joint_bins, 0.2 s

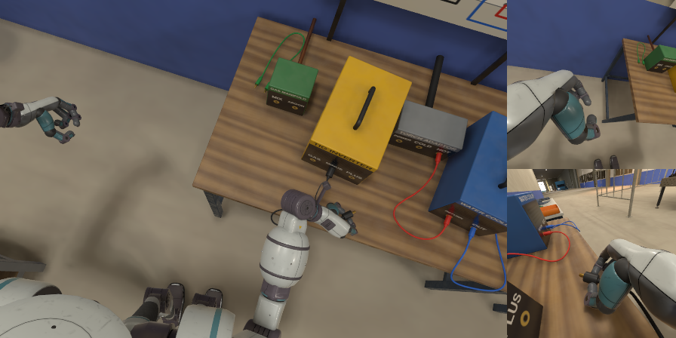R joints 4 12 12 112 -39 -104 130, 451 -569 36, 42 -46 -78, -75 -66 -1, 9, tips 23 37 132, 26 77 135, 9 56 79. L joints 22 53 0 116 77 -88 50, 542 320 269, -28 -61 -74, -91 -7 40, 13, tips 24 -35 133, 26 -82 135, 9 -55 93. Torso joints 560. Base. Camera 195 -239 1381, 27 1 -96, 14 -99 3

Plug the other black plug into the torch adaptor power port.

124 134 136 133 144 141 124 0 128 128 128 128 128 128 128 128 128 128 128 128 128 128 128 128 28 128 128 128 128 128 128 128 128 128 128 128 128 128
